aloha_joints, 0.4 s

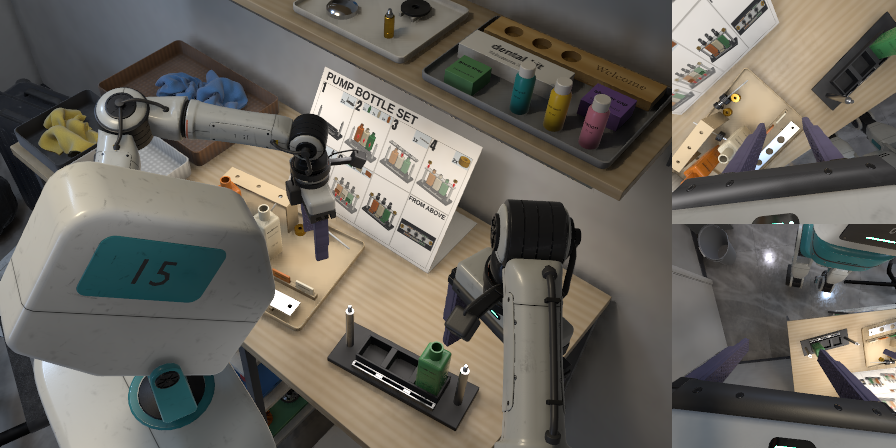R joints 141 34 -100 80 131 -115 52, 396 -194 469, 0 0 -100, 0 100 0, 128. L joints 124 56 -124 101 -73 82 24, 456 318 183, 0 -1 -100, -25 -97 1, 67. Torso joints 376. Base. Camera 16 -464 1226, 35 57 -74, 84 -54 -1
[2.168, 0.985, -2.162, 1.768, -1.268, 1.430, 0.415, 0.53, 2.467, 0.585, -1.740, 1.399, 2.278, -2.010, 0.915, 1.00, 0.376, 0.000, 0.000, 0.000]

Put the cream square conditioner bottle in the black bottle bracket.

[2.171, 1.249, -2.114, 1.683, -1.388, 1.583, 0.492, 0.56, 2.467, 0.586, -1.741, 1.401, 2.277, -2.009, 0.915, 1.00, 0.376, 0.000, 0.000, 0.000]
